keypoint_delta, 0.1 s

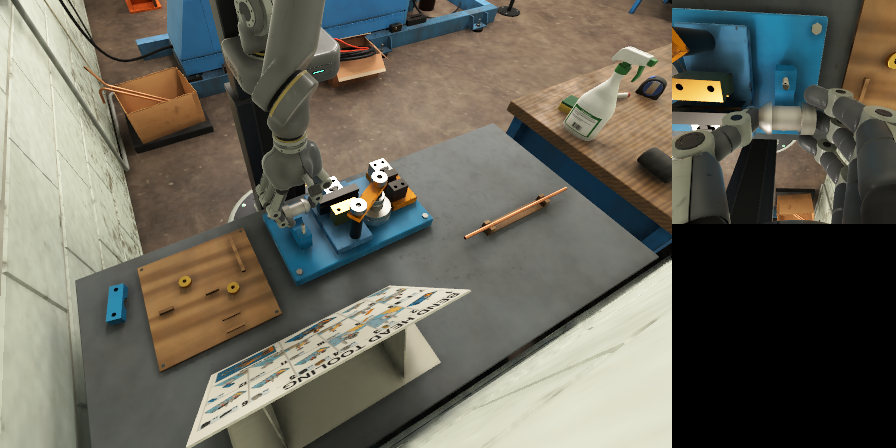R -73 584 476, 0 100 0, -89 -1 -46, 53, tips 0 -36 176, 30 29 177, 0 40 179, -30 29 177. Base. Camera 729, 2 81 59, 100 -2 0

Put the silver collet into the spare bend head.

R500521500487499494514500508t500511497i500499500m500486497r500499500 B500500500
